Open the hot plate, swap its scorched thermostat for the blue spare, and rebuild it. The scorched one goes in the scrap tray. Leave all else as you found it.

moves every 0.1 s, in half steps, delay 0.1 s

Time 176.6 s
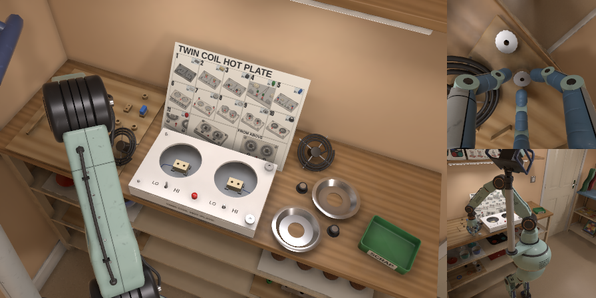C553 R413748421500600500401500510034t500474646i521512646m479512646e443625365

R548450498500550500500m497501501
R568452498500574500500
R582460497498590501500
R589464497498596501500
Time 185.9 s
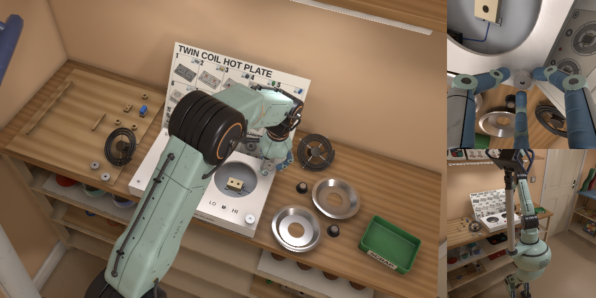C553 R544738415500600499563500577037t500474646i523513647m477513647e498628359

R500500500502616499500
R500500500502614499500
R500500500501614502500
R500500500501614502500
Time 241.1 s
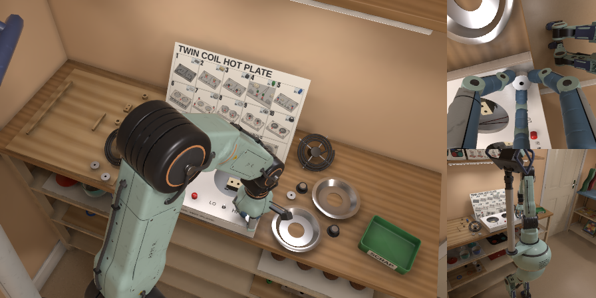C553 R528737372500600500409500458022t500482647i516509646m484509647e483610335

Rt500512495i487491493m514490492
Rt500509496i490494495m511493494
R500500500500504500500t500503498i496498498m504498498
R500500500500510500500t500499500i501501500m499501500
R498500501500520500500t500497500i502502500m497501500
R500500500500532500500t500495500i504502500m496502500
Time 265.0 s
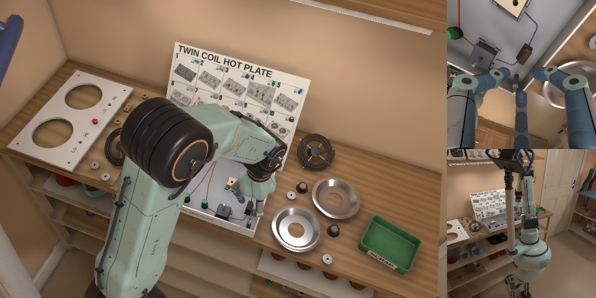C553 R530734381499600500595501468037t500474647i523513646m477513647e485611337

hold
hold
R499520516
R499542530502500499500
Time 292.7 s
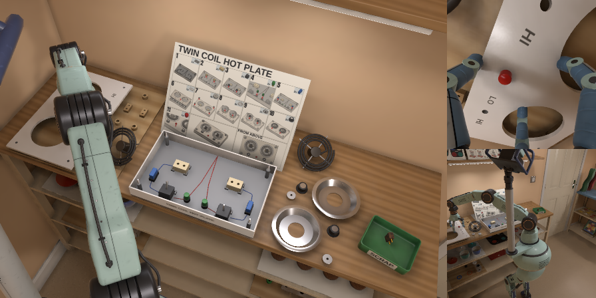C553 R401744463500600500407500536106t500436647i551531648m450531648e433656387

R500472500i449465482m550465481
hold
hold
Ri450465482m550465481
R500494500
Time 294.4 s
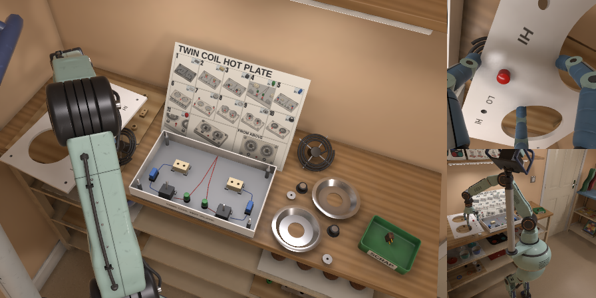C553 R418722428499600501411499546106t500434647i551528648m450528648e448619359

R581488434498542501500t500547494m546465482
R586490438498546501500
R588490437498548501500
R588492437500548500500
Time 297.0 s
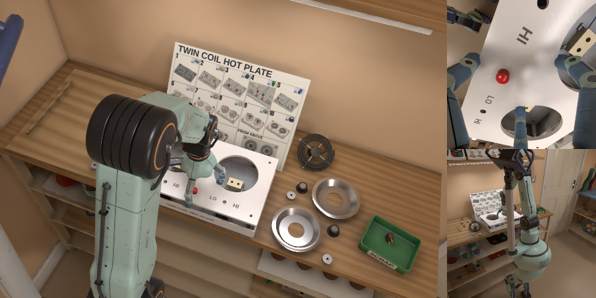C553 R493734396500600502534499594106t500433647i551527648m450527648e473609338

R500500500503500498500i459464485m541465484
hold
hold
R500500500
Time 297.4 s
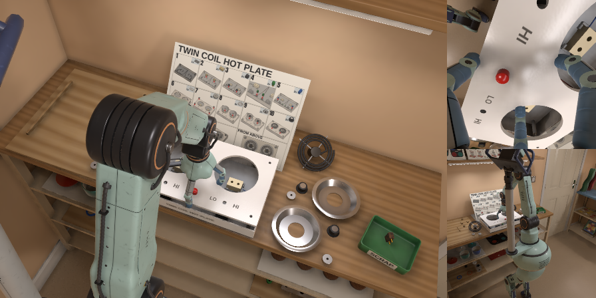C553 R493735396501600503535497594106t500432647i551527648m450526648e473609338

R502504499500502500500
R500506497t500549494i459464485m540464484
R499508498
R500510500
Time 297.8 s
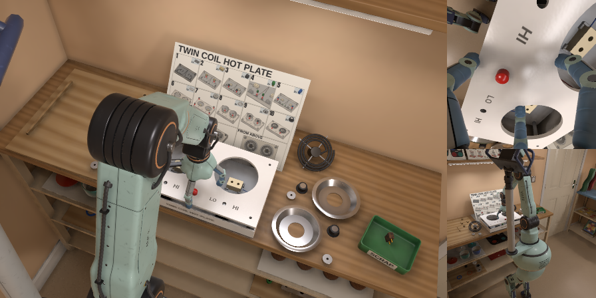C553 R493736396500600502535498593106t500432646i552526648m450526648e473609339

R500508500
R499508498t500546495i449474483m546480484
Rt500538498i457479489m539484490
Rt500530500i466482494m530488494
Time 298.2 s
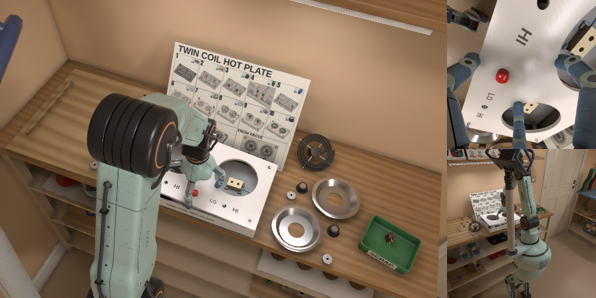C553 R493736396501600503535496593102t500432646i551527648m453521647e473609339

Rt500521502i477485498m521492498
R501506502t500514502i487488500m513497500
R501500502t500513502i488489500m511497500
R501496502t500515501i484487499m514496499
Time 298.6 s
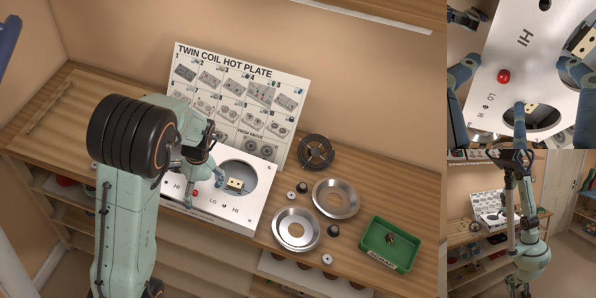C553 R493736396502600503535496593103t500433647i550530648m453523648e473609339

R500490500t500522501i475482497m522489497
R500486500t500529500i468477494m529485494
Ri467477494m529483494
Ri468477494
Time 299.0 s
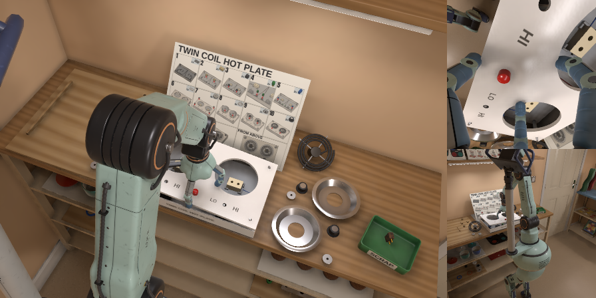C553 R493735396501600502536497593102t500434647i550529648m454524648e472609338

hold
Ri468476494m529482493
Rt500530499i467476493m530481492
hold
R499500498t500531499
R499502498m529481492
R499504498502500499500
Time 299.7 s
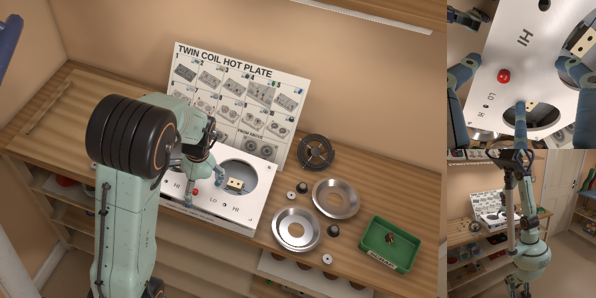C553 R493735396502600502535497594102t500434647i550529648m454524648e472609338

R499504498500500497500i468476494m529481493
R497506500500500497500
R497506500500500497500
R497510500499502496500
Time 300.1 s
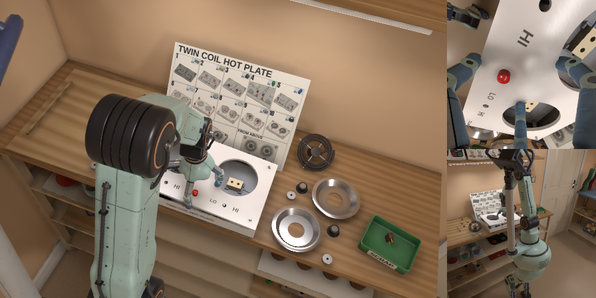C553 R492736395504600503535496594102t500434647i549530648m454524648e472609338

R497514500t500533498i466474492m532478491
R497516500499500496500t500535498i465473492m533477490
R497520500498500494500i466473492
R497522500t500532499i465478493m534483492
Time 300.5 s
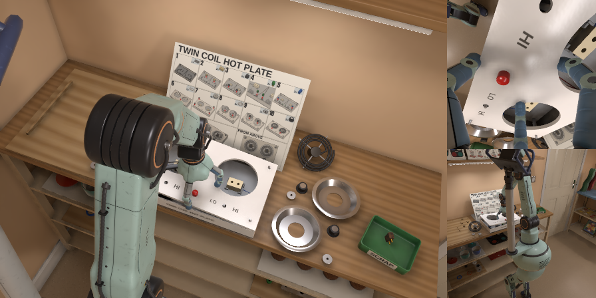C553 R492737396508600503535494594102t500434647i548530648m453524648e472609339

R499522498498502497500t500530500i467479494m532484493
R499522498t500529500i470480495m530485494
Rt500527500i472481495m528485495
R500518500t500525500i475482496m526486496
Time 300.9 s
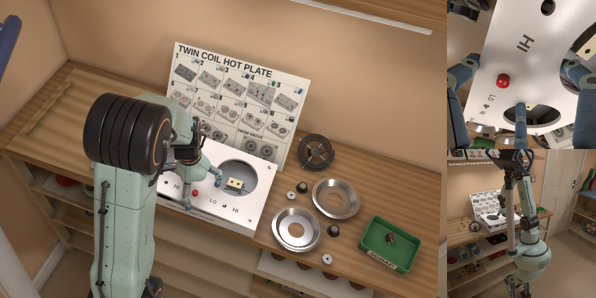C553 R492738395512599502535494593101t500434647i546530648m453526647e471609340

Rt500522501i478484498m523488498
Rt500519501i483486498m519490498
Rt500514502i488490500m514493500
R500512500t500513501i490491500m512494500
R500506500501500504500t500512502i491492500m510495501
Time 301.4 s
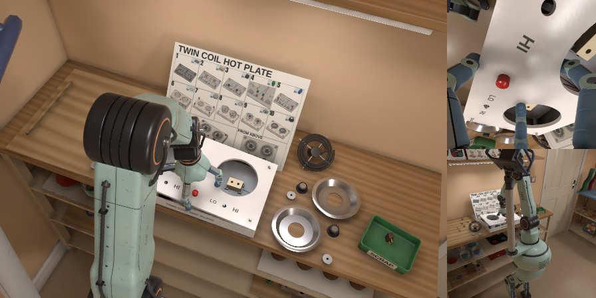C553 R492738395513599502535494593102t500434647i547530648m453526647e471609340

R500502500t500515501i487489499m514493500
R501498502501500502500t500518501i483487498m518491499
Rt500524500i475483496m525486496
Rt500527500i472481495m528484495
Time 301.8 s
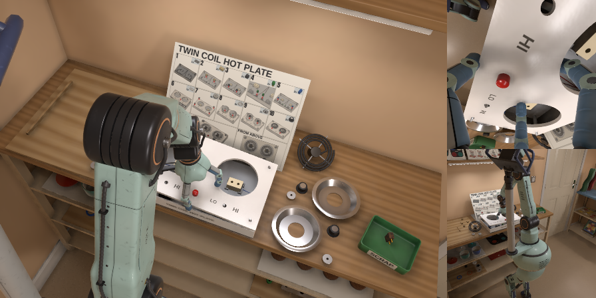C553 R492738396513599502535493593102t500434647i547530648m453526648e471609340

R500498500
Rt500526500m527485495
Ri473482496m501500501
Rm485509499
Rm480511497
Rt500524500i475480496m477513495
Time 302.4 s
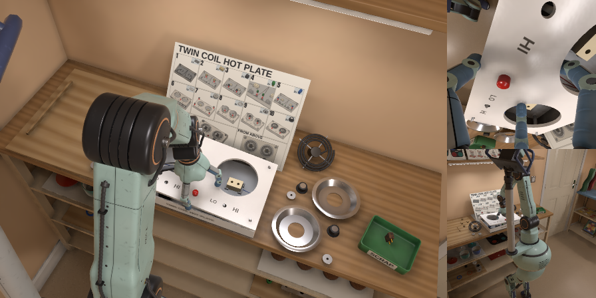C553 R492738395513599502535494593104t500436647i545532648m448530648e471609340

Ri477479495m484509496
Rm495503500
Rm503498503
hold
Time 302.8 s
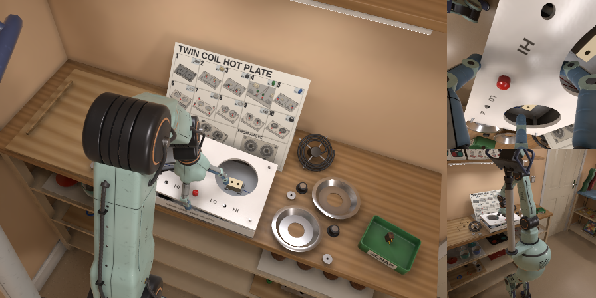C553 R492738395512599501535494594118t500436647i544531648m429540645e471609340

hold
R506498501
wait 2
R506498501501500504500
R506498501500500507500
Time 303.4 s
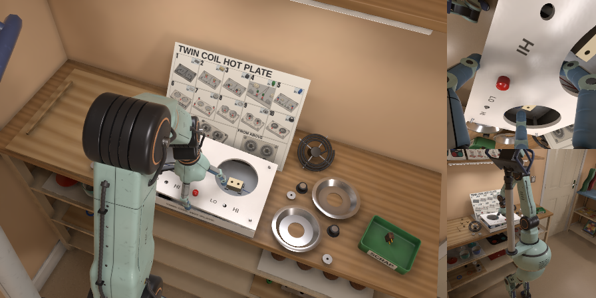C553 R491738395512599502535494593113t500436648i544531648m434537647e471609340

R506500501501500512500
R504500499501500514500
R506500501500500517500
R507500503500500517500
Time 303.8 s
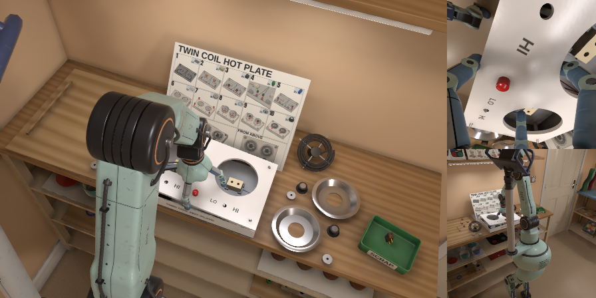C553 R491738395505600501536498593113t500437648i543531648m434537647e472609340

R507500503502500513500
R506500501503500510500
hold
hold
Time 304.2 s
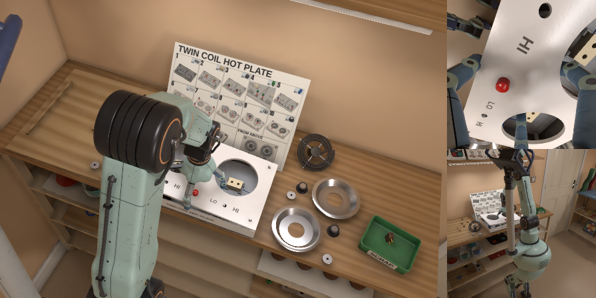C553 R491739395495600500536502593112t500437648i543531648m434537647e475610342

hold
Rm507497500
Rm517491503
Rm517491502
Rm516491501
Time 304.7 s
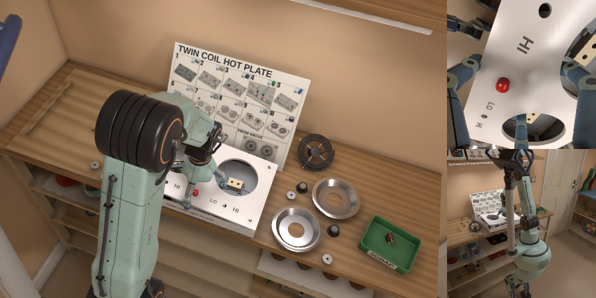C553 R491739395494600500536502593107t500437648i543531648m441534648e475610342

Rm518490500
Rm522487500
Rm526484500
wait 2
R502494499502500499500
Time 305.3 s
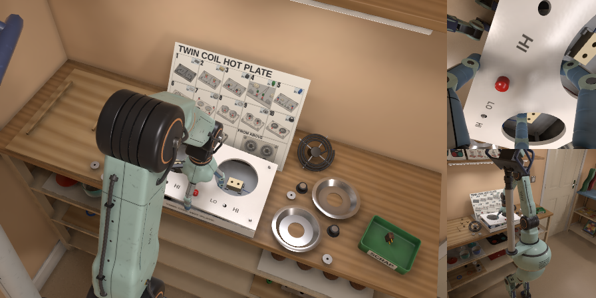C553 R492739395494600500536502593104t500436648i544530648m447531649e475611342

R500492500
R499490498500500497500
R497488500498500494500
R497486500497500492500
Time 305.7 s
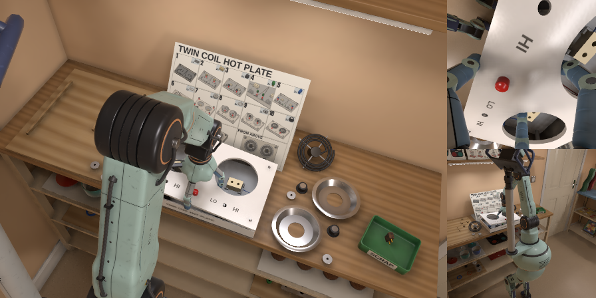C553 R492738395496600499536502593103t500436648i544529648m447532649e474610341

R498486501499500491500i479483496m524483499
R498484501500500493500i482486497m524482499
R498482501500500493500i486488498m523481499
R498482501
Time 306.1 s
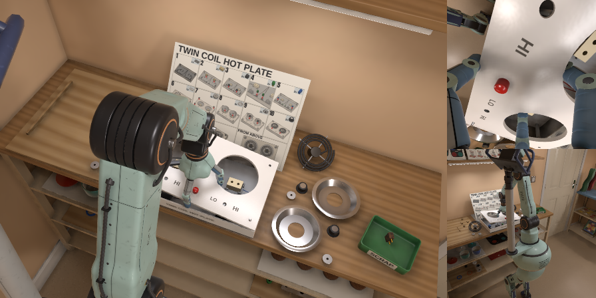C553 R492735395501600497537503593098t500437647i537524647m447533649e473610340

R497484500
hold
R498494501
hold
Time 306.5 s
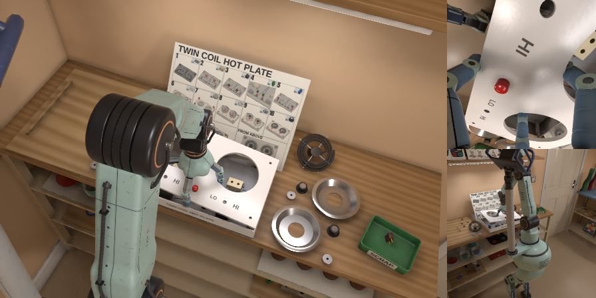C553 R492733395502600496536503593098t500437647i538525647m447533649e472609339

hold
R498484501
R494472502502496499500
R478464504502488499500
R461464504502478499500
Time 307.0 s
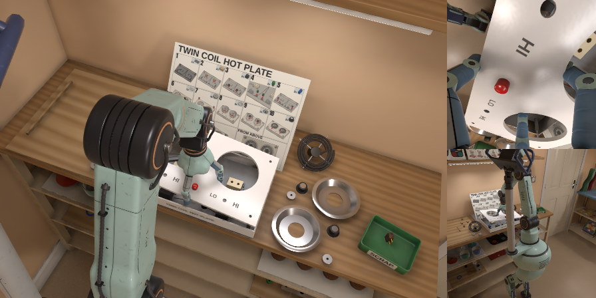C553 R491731395502600496535503593098t500437647i538525647m448533649e471608337

R439468505503466498500
R423476506503458498500
R417480508503454498500
R415480509502452499500
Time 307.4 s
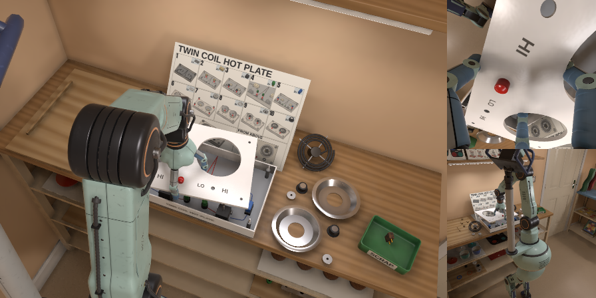C553 R479725396505600498513501599098t500437647i538525647m448533649e468606331

R417480508502452499500
R417480508502452499500
R416484514502454499500
R418488523502454499500
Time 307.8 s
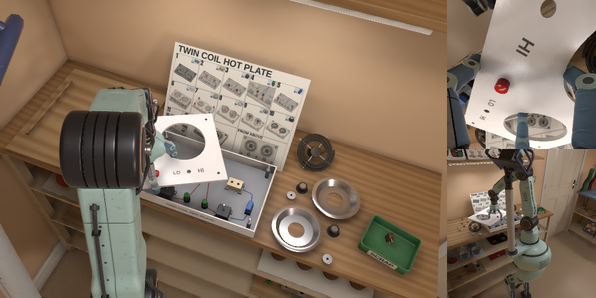C553 R461721398507600500476501597098t500437647i538525647m448533649e465605330

R423496536502456499500
R425502547502458499500
R426504551502460499500
R425506554502460499500
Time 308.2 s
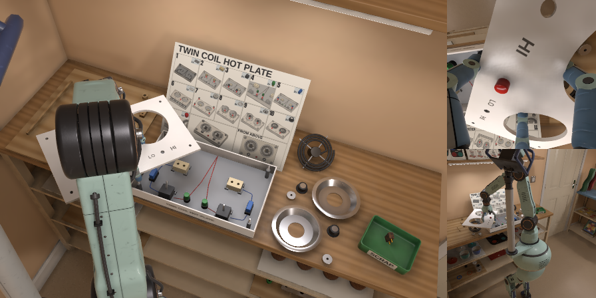C553 R443720406509600503445503584098t500437647i538525647m448533649e460607337

R425506554502460499500
R425506554502460499500
R427506556500460497500
R431508555500464497500
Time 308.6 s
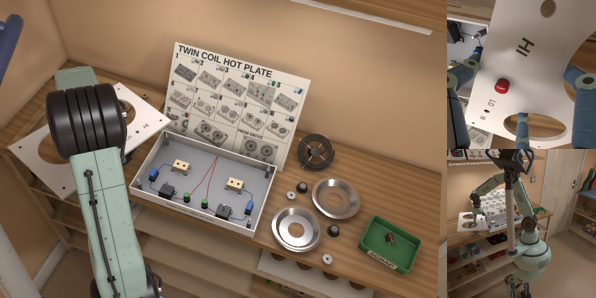C553 R427722418510599505422505563098t500437647i538525647m448533649e452613349

R439512562502472499500
R450518568501480502500
R459524574501488502500
R465526577503494500500
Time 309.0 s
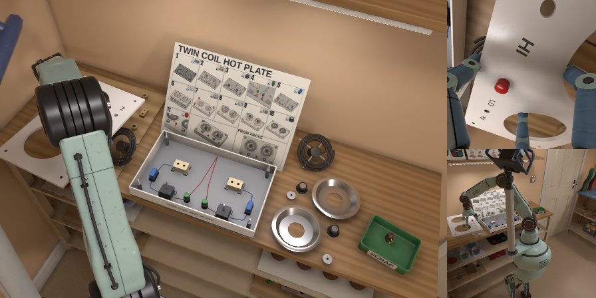C553 R413726431512599506410508544098t500437647i538525647m448533649e443622361

R466528579504496502500
R469528579502496503500
R470528578502496503500
R469530574503496500500
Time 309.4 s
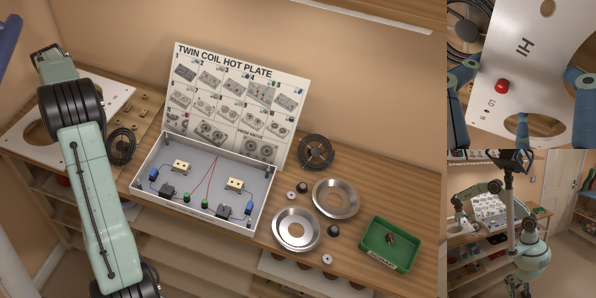C553 R405732449512599506409508540098t500437647i538525647m448533649e436636374

R475536560
R482540540504498502500
R492536520
R500524507502500503500
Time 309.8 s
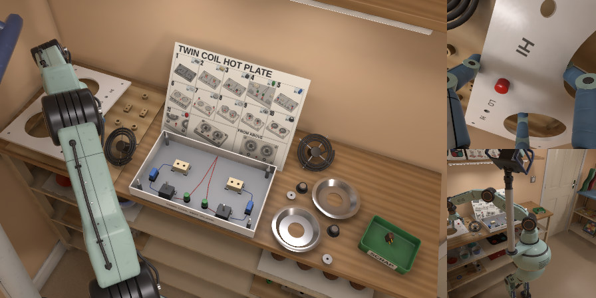C553 R400741462512599506408509537098t500437647i538525647m448533649e430653383

R503510500
R502500499
hold
R500496500
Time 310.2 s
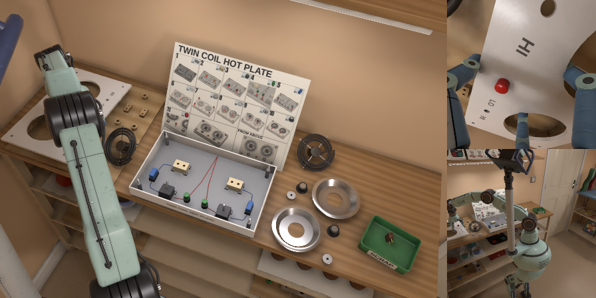C553 R400745463512599507408508537098t500437647i538525647m448533649e430655384

hold
R500504500501500504500
R503510500
R503516500501500504500
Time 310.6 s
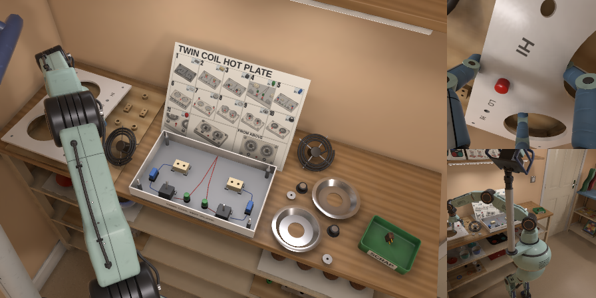C553 R400746463511599507408507537098t500437647i538525647m448533649e430655385

R500516500
R500510500
R500504500
hold
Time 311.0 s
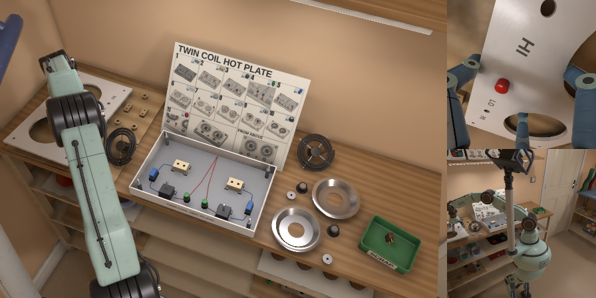C553 R400750463510599507408506537098t500437647i538525647m448533649e430656385

hold
hold
R500500500500500500500t500511501i493494500m511490501
Rt500501500i500500501m500500501
Rt500498500i502501500m498501500
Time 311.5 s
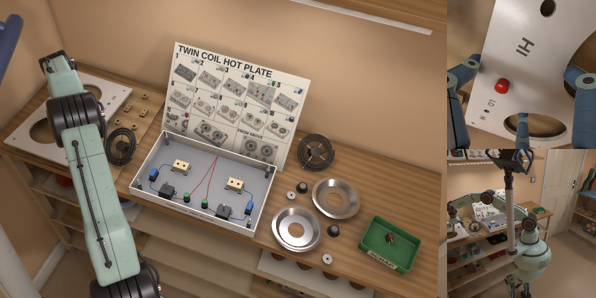C553 R400750463510599507408507537099t500436647i538525647m447533649e430656386

Rt500496500i504502500m497502500
Rt500492500i515508500m490505500
Rt500487499i530516498m485507498
Rt500489498i532516496m486505497
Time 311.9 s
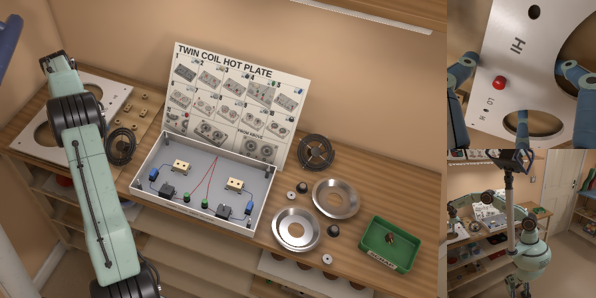C553 R400750463510599507407506537116t500428647i546529647m440538650e430656386

Rt500497499i528513494m493502498
Rt500503500i517507494m499499498
Ri498498501m503498499
Ri490495503m505497499
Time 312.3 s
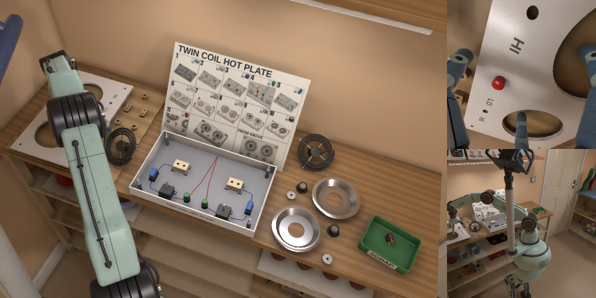C553 R400750463510599507408506537142t500424646i577544642m431540647e430656386

Rt500501500i488494504
hold
Ri495497502
Ri495498502
Ri495498502
hold
